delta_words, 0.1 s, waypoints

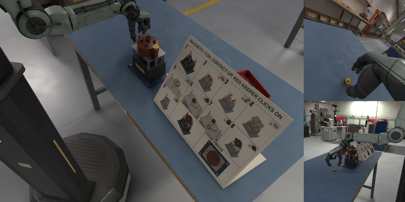R -78 675 985, 0 100 0, 43 0 90, 54, tips 20 20 149, 31 92 150, 8 93 150, -13 48 80. Base. Camera 738, -1 77 64, 100 2 0

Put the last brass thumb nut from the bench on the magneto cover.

R down 4 tipaway 0t500499500i500499500m500500500r500501500 B500500500
